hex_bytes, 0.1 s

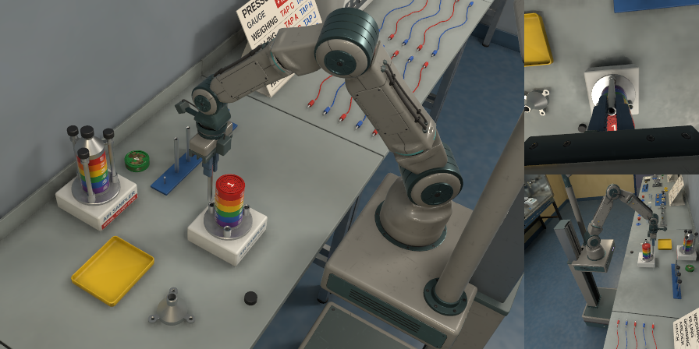R -39 1036 1033, 0 100 0, 52 0 86, 11. Base. Camera 1249, 6 71 70, 100 -8 0

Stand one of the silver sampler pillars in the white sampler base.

7F4800816800800800FFF800800800
